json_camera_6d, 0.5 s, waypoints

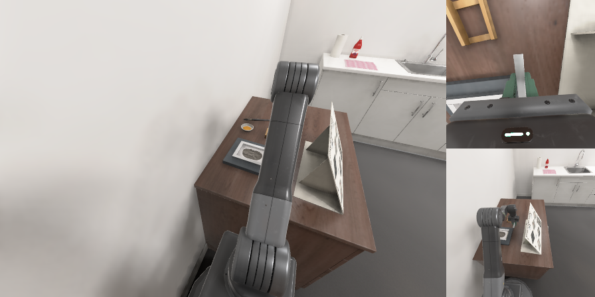R 325 -35 921, 0 74 67, 89 31 -34, 16. Base. Head 22 42. Camera 660, 0 -74 -67
{"arm": {"position": [0.325, -0.035, 0.921], "rotation": [0.462, -0.600, 0.653, 0.887, 0.310, -0.343], "gripper": 0.016}, "base": [0.000, 0.000, 0.000], "head": [0.386, 0.734]}

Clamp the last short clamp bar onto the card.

{"arm": {"position": [0.251, 0.004, 0.877], "rotation": [0.501, -0.581, 0.641, 0.865, 0.337, -0.371], "gripper": 0.000}, "base": [0.000, 0.000, 0.000], "head": [0.386, 0.734]}
